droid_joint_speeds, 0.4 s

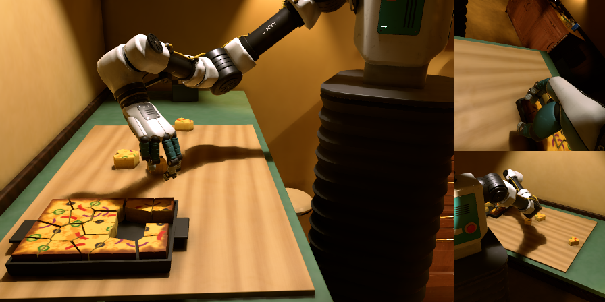R joints 19 46 90 81 -95 -64, 429 -392 98, 1 0 -100, 31 95 1, 45, tips 15 17 125, 23 77 125, 6 77 125, -10 40 66, -21 39 59. Torso joints 423. Base. Camera 1076 79 439, -84 -41 -36, -45 89 1

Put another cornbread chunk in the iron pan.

[-0.12, 0.13, 0.09, 0.14, 0.11, 0.01, 0.53, 0.000, 0.000, 0.000, 0.000, 0.000, 0.000, 0.000, 0.000, 0.000, 0.000, 0.000, 0.000, 0.000, 0.000, 0.000, 0.000, -0.085, -0.046, -0.184]
